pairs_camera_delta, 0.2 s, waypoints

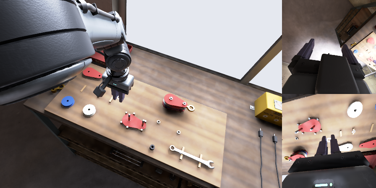R -85 11 613, -9 57 82, -92 -36 15, 15. L -677 -347 517, -9 57 82, 99 1 10, 94. Camera 632, 9 -57 -82

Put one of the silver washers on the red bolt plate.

R: position x=+19 y=+19 z=-11 rotation rx=+0.0 ry=+0.1 rz=-0.1 grip=-2 | L: position x=+0 y=+0 z=+0
